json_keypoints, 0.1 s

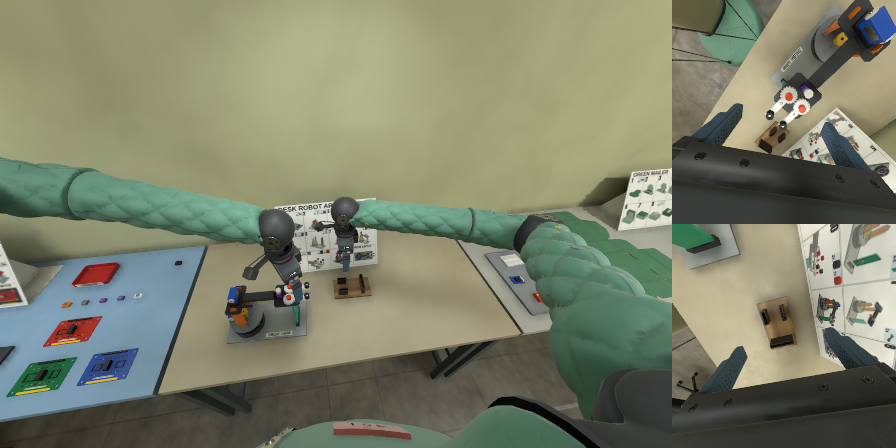R 653 -112 196, 0 0 -100, 100 -5 0, 110. L 509 72 289, 0 0 -100, 89 46 0, 110. Base. Camera 148 -12 843, 72 -10 -69, -14 -99 0
{"right": {"points": [652.9, -111.7, 316.4, 588.0, -108.9, 196.4, 717.8, -115.0, 196.4]}, "left": {"points": [509.2, 71.8, 408.6, 566.6, 102.1, 288.7, 451.8, 41.8, 288.6]}, "base": [0.0, 0.0, 0.000]}

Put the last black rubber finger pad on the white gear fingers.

{"done": true}
